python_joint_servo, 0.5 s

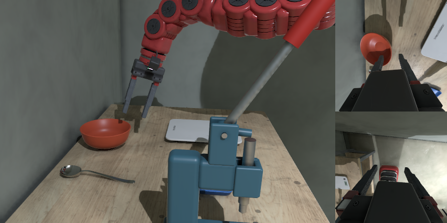R joints 3 38 -14 -6 11 -29 23, 685 5 329, 0 0 -100, 0 -100 0, 80. L joints 32 11 29 13 34 -29 -46, 237 715 100, -10 29 -95, 30 -90 -31, 44. Torso joints 845. Camera -590 547 384, 94 9 -32, 10 -99 2
right.servo_j([0.052, 0.659, -0.247, -0.104, 0.186, -0.505, 0.399])
right.gripper.move(0.080)
left.servo_j([0.560, 0.187, 0.508, 0.231, 0.598, -0.500, -0.800])
left.gripper.move(0.044)
torso.move(0.845)

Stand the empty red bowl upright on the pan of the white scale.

right.servo_j([0.053, 0.660, -0.247, -0.106, 0.188, -0.504, 0.398])
left.servo_j([0.553, 0.253, 0.442, 0.118, 0.423, -0.403, -0.961])
